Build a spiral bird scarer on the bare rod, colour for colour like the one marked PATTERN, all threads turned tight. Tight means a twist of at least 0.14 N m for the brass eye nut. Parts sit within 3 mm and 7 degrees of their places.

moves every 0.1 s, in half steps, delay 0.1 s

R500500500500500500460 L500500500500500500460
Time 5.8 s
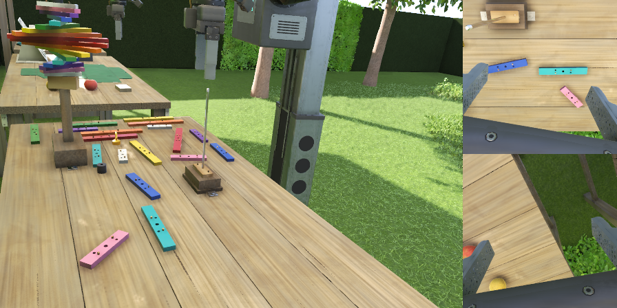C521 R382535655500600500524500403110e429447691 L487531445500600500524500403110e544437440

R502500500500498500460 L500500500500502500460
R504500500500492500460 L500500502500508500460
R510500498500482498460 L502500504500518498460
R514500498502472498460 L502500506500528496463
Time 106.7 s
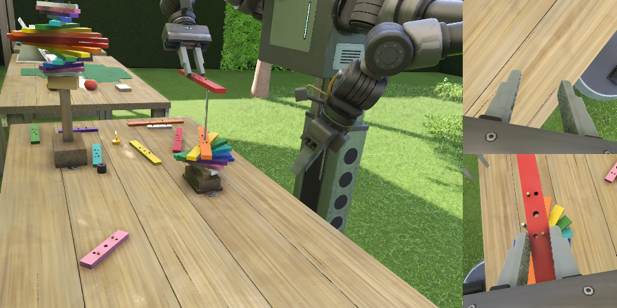C521 R480537475530575441411500455023e445465575 L542576436466591525559500580042e623494407

R518504508
R532508516
R530514516
R514516508
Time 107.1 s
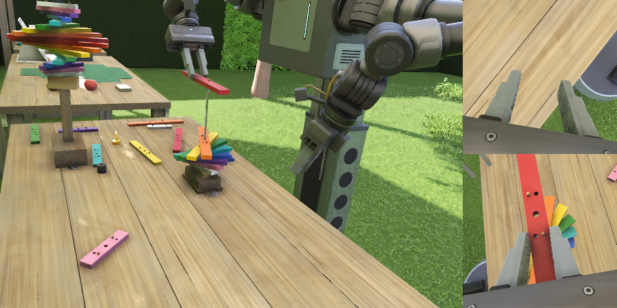C521 R483538476530575441411500455023e445465575 L542576436466591525559500580042e623494407

R504518504
R500522500
R500538500
R500556500
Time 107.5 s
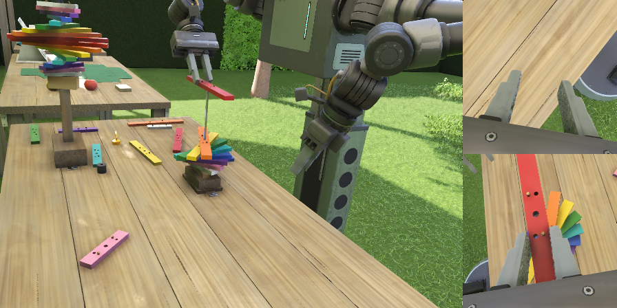C521 R485543477530575441411500455023e444469574 L542576436466591525559500580042e623494407

R500578502498500500500
R500592502
R500602502e498574482
R500596500
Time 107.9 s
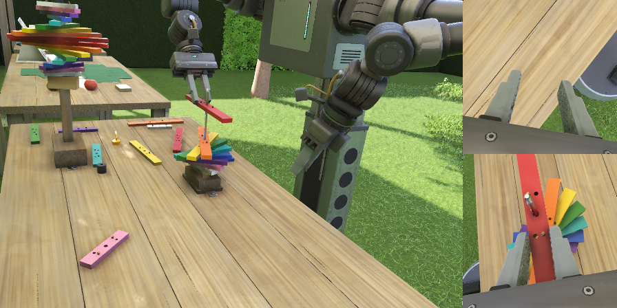C521 R485559477530574440411500455023e443482572 L542576436466591525559500580042e623494407

R500574500
R500546500
R500524502
R500512502500500500519
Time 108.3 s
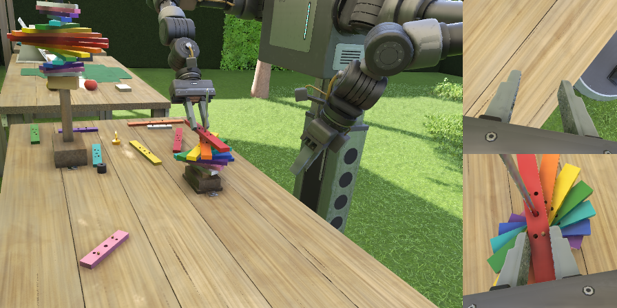C521 R485572477530574440411500455023e443491570 L542576436466591525559500580042e623494407

hold
hold
hold
hold
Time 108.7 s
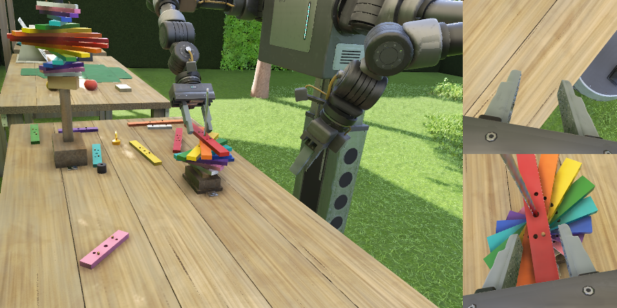C521 R485573477530574440411500455042e443491570 L542576436466591525559500580042e623494407

hold
R500492500 L492502504500504500500
R500482502 L482502512502510500500
R492472516500506500500 L472496534502522502500
R484470534500514500500 L466486558502532502500
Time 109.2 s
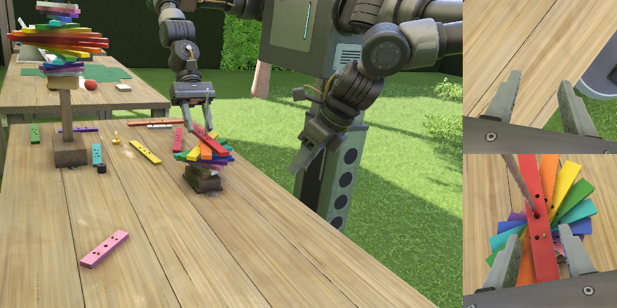C521 R485571478530574440411500455042e443489571 L540576438467591527563500578042e618493405

R472476564500524500500 L448476582500546502500
R464484590500532500500e472480582 L431470596500554500500
R453494612500540500500e469484602 L423474606500556500500
R449500626500546498500e473494612 L423480614500552500500e320474497
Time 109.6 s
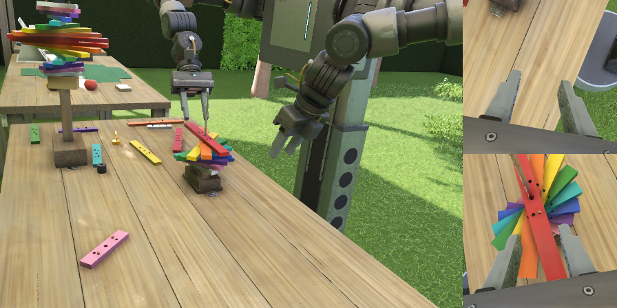C521 R479567491519574436404499472042e437485587 L529572454476590536584501554042e591486400

R447506632500548498500e477502618 L433488622500546500500e320484515
R447508632500548500500 L445494628500542500500e322492533
R441512628500548500500 L455500632500538500500e330494545
R433516626502550500500 L461506634502534500500e336502563
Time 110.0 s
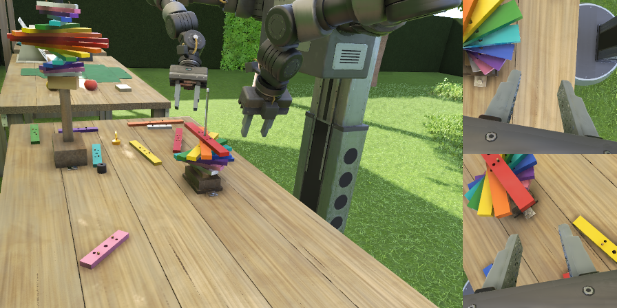C521 R468568517497574433400500505042e434486611 L516570478489590541597500524042e555484406

R423520622502548500500 L457516632502530500500
R417522616500546500500e519538636 L447522622504524500500
R415526616500546500500e531546640 L427530608504516500500
R419528618502546500500 L408532592504508502500
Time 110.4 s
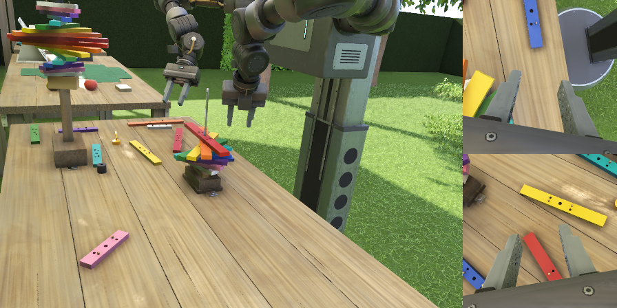C521 R455571539478574437406500534042e436490631 L508573501498590544600500506042e532486418

R429530622502544500500 L394536577506502502500
R443534626500544502500 L388540567506498502500
R457538630500544502500 L384542565506494502500
R473542630500544500500e571530600 L386542567504492502500e442536584
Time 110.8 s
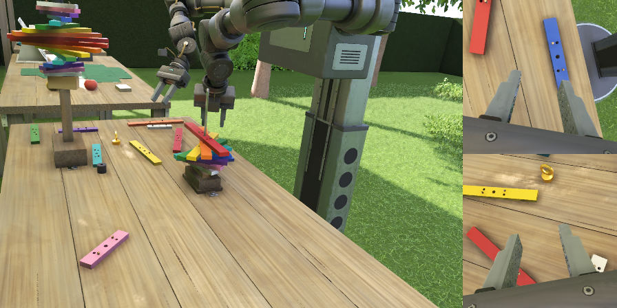C521 R440578566457574448423500564042e450500663 L485581520499588547600500503042e511496438

R489548622500542500500e568530584 L394544571504492502500e444536594
R503548606500538500500 L408544574504492502500
R512546584500530500500 L436540572
R514538560500524502500 L462530566
